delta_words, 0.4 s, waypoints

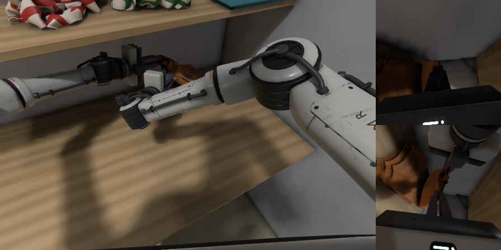R -59 346 498, 24 26 94, 7 -97 25, 6. L -109 347 618, 60 26 75, 16 -97 20, 7. Base. Head -3 52. Camera 1295, 0 78 62, 100 0 0

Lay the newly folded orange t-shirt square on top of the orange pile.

R left 13 down 18 near 7 tipnear 4 ccw 1 tipleft 1 open 1 L left 15 down 18 near 8 tipnear 3 tipleft 2 close 3 B500500500
